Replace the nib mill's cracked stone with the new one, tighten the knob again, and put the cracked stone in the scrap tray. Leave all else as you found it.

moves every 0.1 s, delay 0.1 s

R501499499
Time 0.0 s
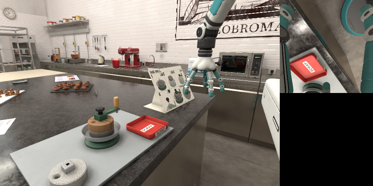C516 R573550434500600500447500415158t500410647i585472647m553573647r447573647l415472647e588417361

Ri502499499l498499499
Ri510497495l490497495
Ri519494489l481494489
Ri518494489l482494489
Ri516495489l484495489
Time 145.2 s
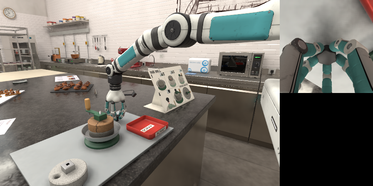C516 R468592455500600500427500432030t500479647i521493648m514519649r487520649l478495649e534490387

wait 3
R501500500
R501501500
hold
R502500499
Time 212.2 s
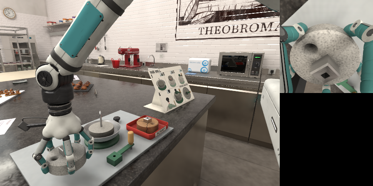C516 R444580356500600500565500576101t500438646i555482646m534546646r466546646l444482646e521451340

R504473511
R504474512m473467487l542511488
R504476513
R504479514
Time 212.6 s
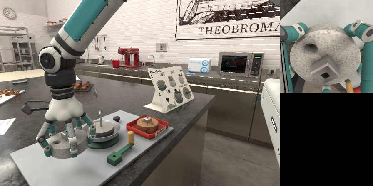C516 R445570361500600500565500576101t500438646i555482646m533546646r466546646l444482646e525446341

R505482515
R505483515
R506484517
R506485519
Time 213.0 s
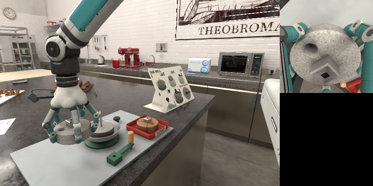C516 R447565368500600500565500576101t500438646i555482646m533546646r466546646l444482646e528443344

R506485521
R506486522
R507487523
R508488524
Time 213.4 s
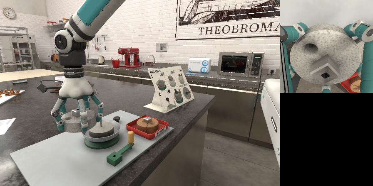C516 R449560378500600500565500576101t500438646i555482646m533546646r466546646l444482646e530442348

R508489524
R507490524
R506492524
R506494524500500500500
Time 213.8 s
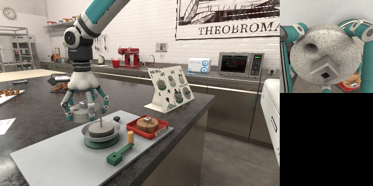C516 R452558388500600500565500576101t500438646i555482646m533546646r466546646l444482646e532442352

R507495523
R507496523
R507496523
R507497523
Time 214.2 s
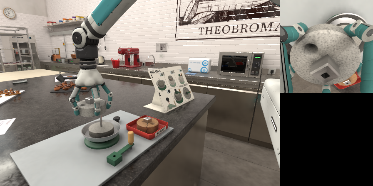C516 R454558399500600500565500576101t500439646i555482646m533546646r466546646l444482646e533444357

R506497521
R506498518i460514488m472468487l542510488
R505497516
R505497515
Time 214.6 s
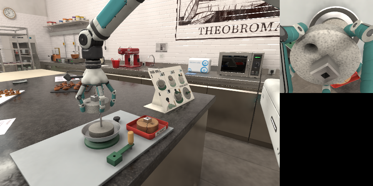C516 R456558407500600500565500576101t500439646i555483646m533546646r466546646l444482646e533446361

R504497512
R504497510
R503497507
R503498505i460513488r528467487l542511488
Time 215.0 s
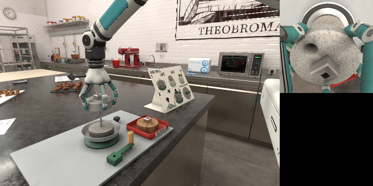C516 R457559412500600500565500576101t500439646i555483646m533547646r466546646l444482646e533447363

hold
hold
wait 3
R501497500
R502498501i460512488m474467487r529467487l542512488
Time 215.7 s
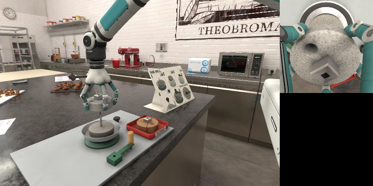C516 R457559412500600500565500576101t500439646i555483646m533546646r466546646l444482646e533448364

R502499500
R502500500
R501501500
R501500500
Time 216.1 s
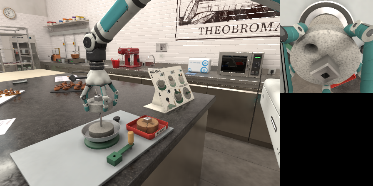C516 R457561412500600500565500576101t500439646i555482646m533546646r466546646l444482646e533449364

R502500500
R502499500
R502498500
hold
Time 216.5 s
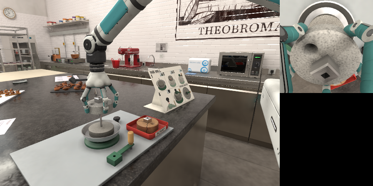C516 R457562412500600500565500576101t500439646i555482646m533546646r466546646l444482646e532449364

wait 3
R502497500
R502498501
R502498501
Ri460513488m472467487l542511488
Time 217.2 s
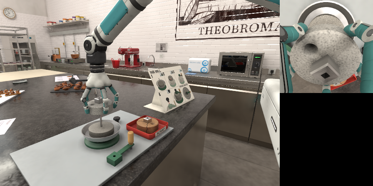C516 R457563413500600500565500576101t500439646i555482646m533546646r466546646l444482646e532450364

R502497500
hold
R501498500
hold
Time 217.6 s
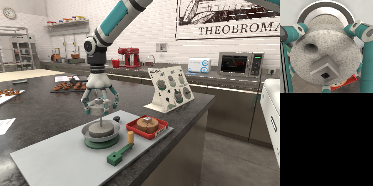C516 R457564413500600500565500576101t500439646i555482646m533546646r466546646l444482646e532450364

R501497500
R502497500
R502498500
hold
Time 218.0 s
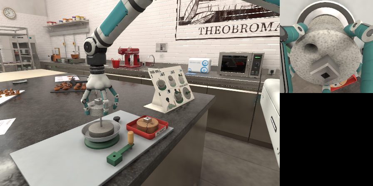C516 R457565413500600500565500576101t500439646i555482646m533546646r466546646l444482646e532450365

R501497500
R502498500
R502498500
R502498500
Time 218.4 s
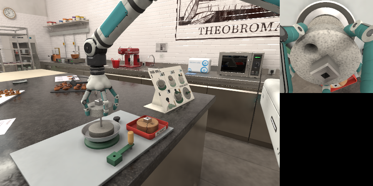C516 R457565413500600500565500576101t500439646i555482646m533546646r466546646l444482646e532451365

R502498500
R502499500
R502499500
R502498500
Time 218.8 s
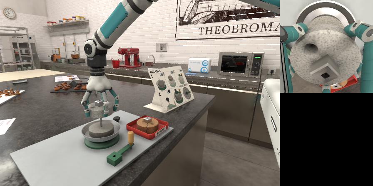C516 R457567413500600500565500576101t500439646i555482646m533546646r466546646l444482646e531451365

hold
hold
R502497500
R502498500
R501500500
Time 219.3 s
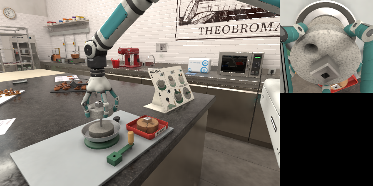C516 R457567413500600500565500576101t500439646i555482646m533546646r466546646l444482646e531452365

R501501500
R501501500i460514488m471468487l542510488
R502501500
R502501500
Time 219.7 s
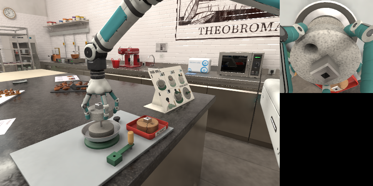C516 R457570413500600500565500576101t500439646i555483646m533546646r466546646l444482646e531453365

R501502500
R501502500
R502501500
R502501500
